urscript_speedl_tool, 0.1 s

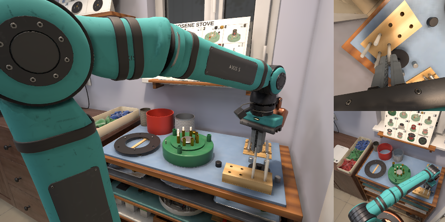R 286 312 550, 0 100 0, -57 0 82, 7. Camera 449, -1 31 95, 100 3 0

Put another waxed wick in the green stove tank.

speedl(in_tool([0.029, 0.079, -0.127, 0.00, 0.00, -0.26]), a=5)
rq_move(255)
